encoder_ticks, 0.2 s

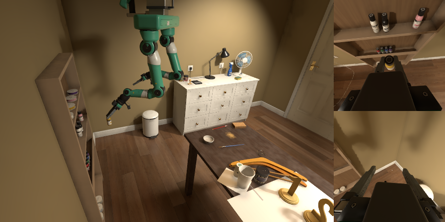R joints 7 -29 125 9 -40 -11, 325 -215 1054, 84 0 -54, 0 -100 0, 80. L joints 7 -18 108 -27 -52 40, 307 326 967, 56 43 -71, 61 -79 0, 24. Torso joints 557. Base. Camera -439 1271 1638, 24 -84 -48, -96 -29 2
2129,1723,3476,2153,1589,1924,80,2131,1843,3273,1743,1453,2501,24,557,0,0,2048

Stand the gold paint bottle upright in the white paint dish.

2129,1723,3476,2153,1589,1924,80,2122,1823,3287,1735,1454,2516,0,557,0,0,2048
